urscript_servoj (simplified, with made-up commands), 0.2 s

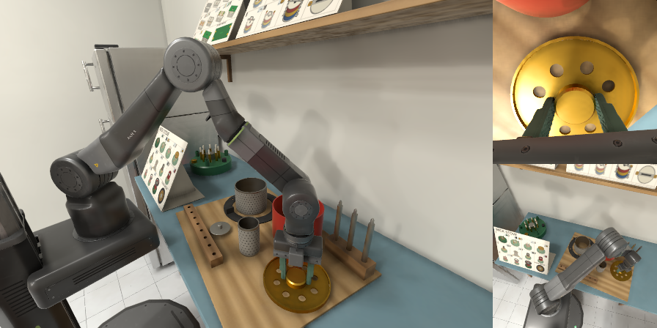R joints 53 61 72 0 46 -81, 360 -503 26, 0 0 -100, 48 -88 1, 53. Torso joints 500. Base. Camera -14 -732 520, 63 67 -39, 72 -70 -4
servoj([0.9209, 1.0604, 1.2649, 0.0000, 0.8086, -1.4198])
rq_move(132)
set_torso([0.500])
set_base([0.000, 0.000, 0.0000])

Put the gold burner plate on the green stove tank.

servoj([0.9204, 1.0576, 1.2653, 0.0010, 0.8124, -1.4200])
rq_move(149)
set_base([0.000, 0.000, -0.0001])
